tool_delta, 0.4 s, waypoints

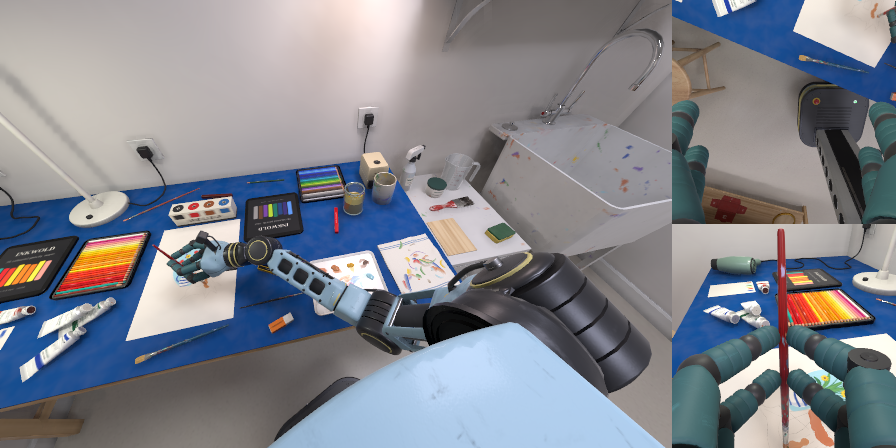R -381 482 292, -98 20 -3, -3 0 100, 3, tips 19 -10 131, 19 9 131, -19 10 131, -19 -10 131. L -502 210 78, 0 100 0, 83 0 56, 112, tips 19 66 131, 19 -66 131, -19 -66 131, -19 66 131. Base. Head -34 49. Camera 613, 0 75 66, 100 0 0

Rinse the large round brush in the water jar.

R503501514497486501497t500502498i500495498m500496497r500504498 L500500500500500500500
